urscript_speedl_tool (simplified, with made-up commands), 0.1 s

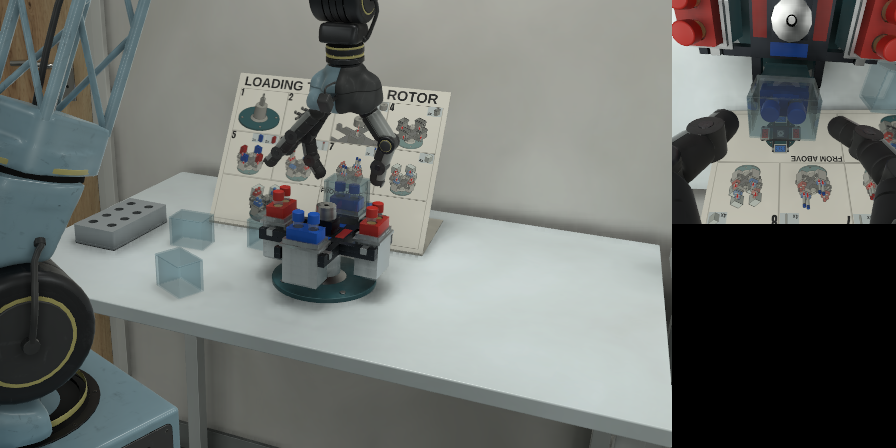R 31 349 1166, 6 100 7, -92 3 39, 79, tips 0 -52 176, 30 125 157, 0 50 178, -30 124 157. Base. Camera 514, 1 36 93, 100 -3 0

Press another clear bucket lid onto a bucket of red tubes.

speedl(in_tool([-0.009, -0.002, -0.089, 0.00, 0.00, 0.00]), a=5)
rq_move(121)
set_thumb([0.000, 0.000, 0.000])
set_index([0.000, 0.000, 0.000])
set_middle([0.000, 0.000, 0.000])
set_ring([0.000, 0.000, 0.000])
set_base([0.000, 0.000, 0.00])
